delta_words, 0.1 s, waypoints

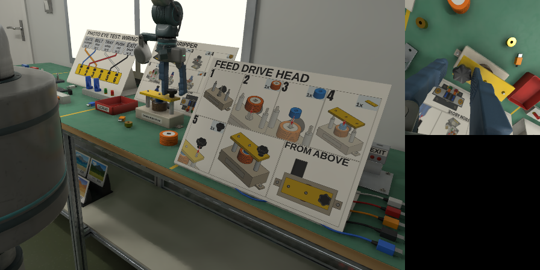R -108 244 1005, 1 100 0, -94 1 34, 50. Base. Camera 364, 2 37 93, 100 -6 0

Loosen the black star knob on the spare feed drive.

R right 1 away 4 cw 10 B500500500
